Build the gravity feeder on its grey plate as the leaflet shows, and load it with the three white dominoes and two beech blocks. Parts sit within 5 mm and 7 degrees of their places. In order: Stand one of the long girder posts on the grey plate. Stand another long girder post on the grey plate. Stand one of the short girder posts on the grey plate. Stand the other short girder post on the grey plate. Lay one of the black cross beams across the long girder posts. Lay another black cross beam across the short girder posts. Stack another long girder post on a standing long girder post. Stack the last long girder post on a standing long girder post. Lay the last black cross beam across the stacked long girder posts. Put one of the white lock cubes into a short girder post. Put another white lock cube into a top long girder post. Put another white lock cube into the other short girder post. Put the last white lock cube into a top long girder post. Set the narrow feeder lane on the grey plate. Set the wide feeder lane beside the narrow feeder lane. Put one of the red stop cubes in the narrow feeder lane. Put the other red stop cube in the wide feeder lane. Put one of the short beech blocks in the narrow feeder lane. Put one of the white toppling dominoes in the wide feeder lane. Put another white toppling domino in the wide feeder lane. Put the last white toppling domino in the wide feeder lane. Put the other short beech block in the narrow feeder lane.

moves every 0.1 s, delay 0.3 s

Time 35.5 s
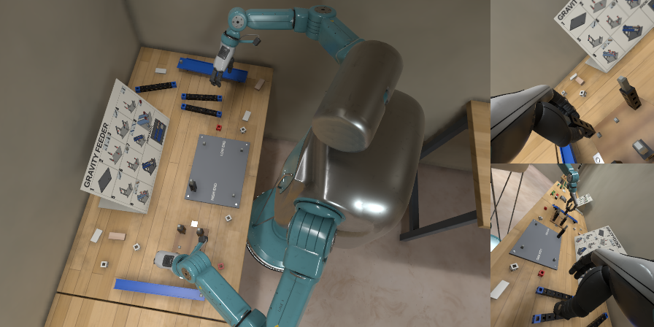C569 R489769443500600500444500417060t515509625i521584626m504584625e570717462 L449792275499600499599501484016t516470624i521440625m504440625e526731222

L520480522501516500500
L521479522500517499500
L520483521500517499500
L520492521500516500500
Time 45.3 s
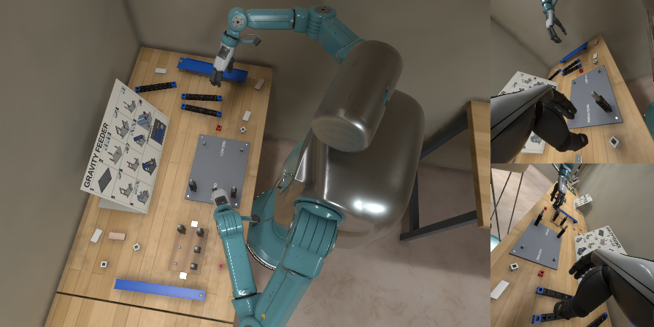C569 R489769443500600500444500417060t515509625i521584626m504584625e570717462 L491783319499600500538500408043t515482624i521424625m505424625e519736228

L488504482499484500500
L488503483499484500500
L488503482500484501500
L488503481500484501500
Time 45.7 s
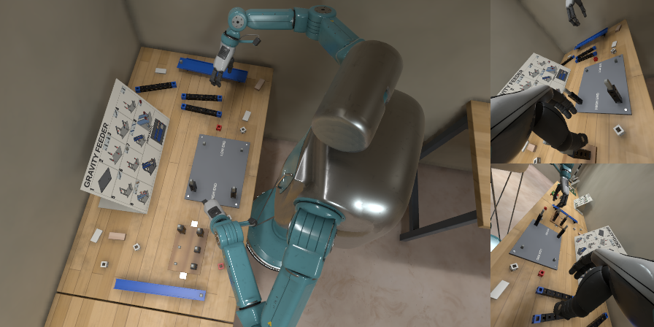C569 R489769443500600500444500417060t515509625i521584626m504584625e570717462 L485784311500600500558500419042t515482624i521425625m505424625e523732223

L489503482500484500500
L489502482499484500500
L489502482499484500500
L489501482500484500500
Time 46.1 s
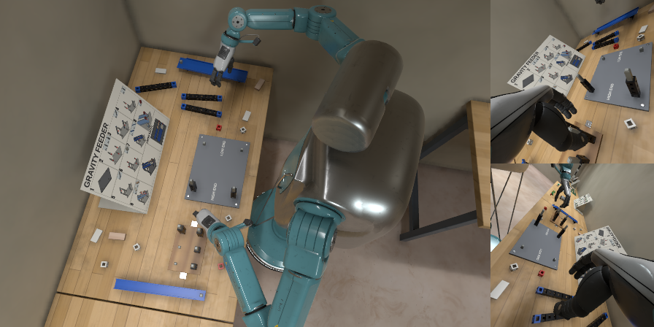C569 R489769443500600500444500417060t515509625i521584626m504584625e570717462 L480785304500600500575500434042t515482624i521425625m505424625e528732222

L489501482500484500500
L489501482499484500500
L488501482499484500500
L489503484500485501500
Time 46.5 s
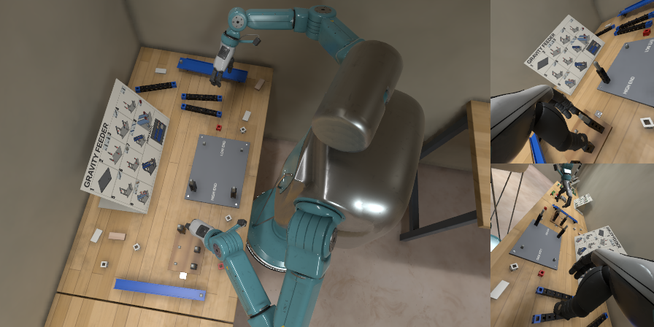C569 R489769443500600500444500417060t515509625i521584626m504584625e570717462 L475786297500600501589500454042t515482624i521425625m505424625e533733222

L491514488500487501500
L494525492500490500500
L496527495500493500500
L498521497499495500500
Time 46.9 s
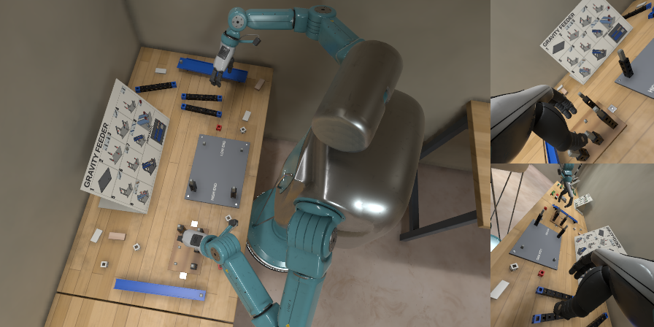C569 R489769443500600500444500417060t515509625i521584626m504584625e570717462 L470787290500600500597500475042t515482624i521425625m505424625e537736224

L498513499
L499506500
L500502500
hold
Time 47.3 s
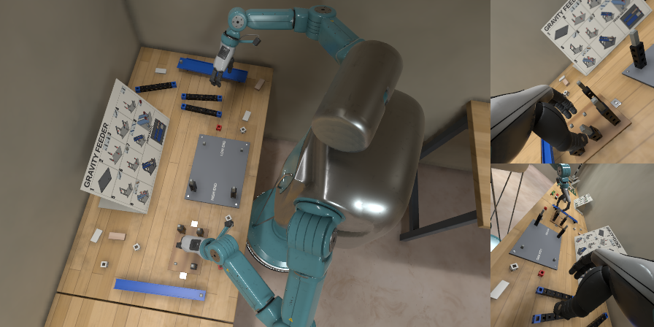C569 R489769443500600500444500417060t515509625i521584626m504584625e570717462 L468797288500600500599500484042t515482624i521425625m505424625e540742228

hold
L500506500m500501500
L500513500501500501500t500499500i500501500
L500520500t500496499i500502499
L501525499t500499500i500501500
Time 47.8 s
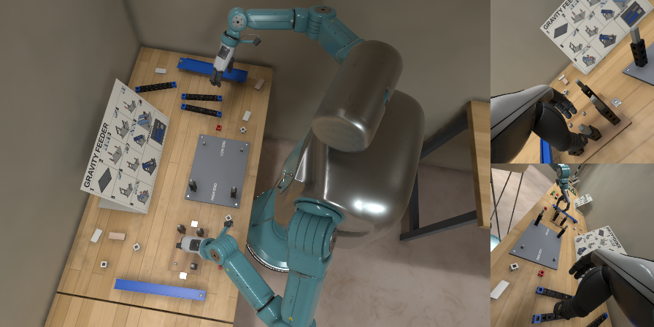C569 R489769443500600500444500417060t515509625i521584626m504584625e570717462 L468798288500600500599500484042t515482624i521425625m505424625e541742229

L500527499
L500526499
L500521500
L501516500
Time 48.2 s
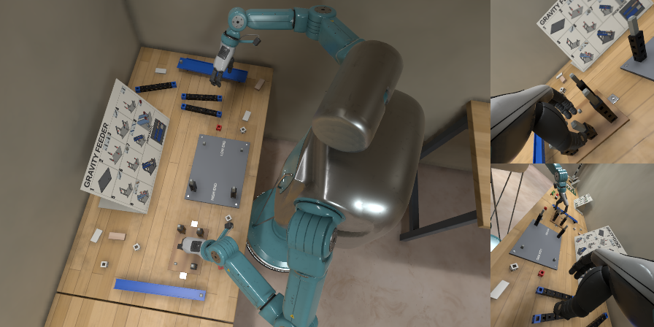C569 R489769443500600500444500417060t515509625i521584626m504584625e570717462 L468806288499600500599501484039t515479624i521426625m505425625e543745231

L500509500
hold
hold
Lt500497500i500503500m500502500
